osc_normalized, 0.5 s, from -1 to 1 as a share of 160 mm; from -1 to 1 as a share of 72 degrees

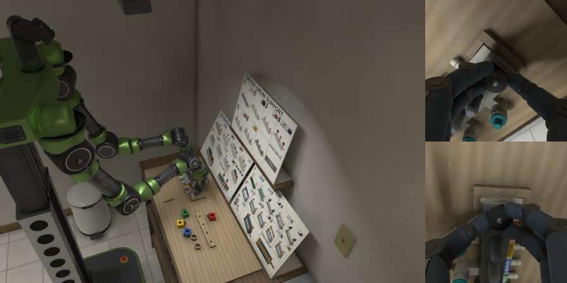R 587 -27 71, -6 -1 -100, -98 -16 6, 12, tips 0 -15 146, 12 16 147, -12 13 147. L 585 164 71, -6 -5 -100, 82 57 -8, 18, tips 0 21 146, 12 -11 148, -12 -16 148. Base. Camera 172 -1090 1353, 31 70 -65, 92 -38 4

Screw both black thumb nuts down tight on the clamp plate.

[0.002, 0.002, -0.001, 0.000, 0.000, 0.000, 1.00, 0.000, 0.053, -0.032, 0.000, -0.045, -0.022, 0.000, -0.049, -0.023, 0.001, 0.002, -0.001, 0.000, 0.000, 0.000, 1.00, 0.000, -0.105, -0.038, 0.000, 0.073, -0.037, 0.000, 0.069, -0.034, 0.000, 0.000, 0.000]
